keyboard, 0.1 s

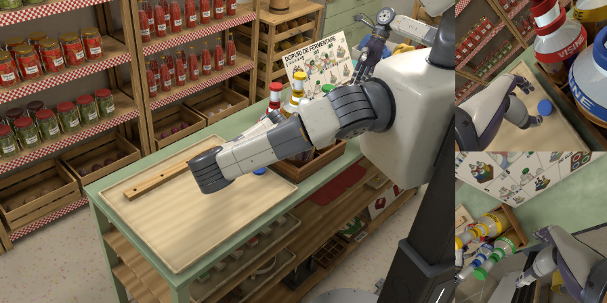R 489 693 1408, -48 33 -81, -1 92 39, 96, tips 15 -12 123, 21 106 124, 4 106 125, -13 107 122, -28 104 102. L 110 879 1138, 6 100 3, 56 -1 -83, 59, tips 15 -10 124, 24 -84 126, 6 -84 125, -10 -40 66, -21 -39 60. Base. Camera 963, 0 61 80, 100 0 0

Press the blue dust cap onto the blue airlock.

L> d1 f9
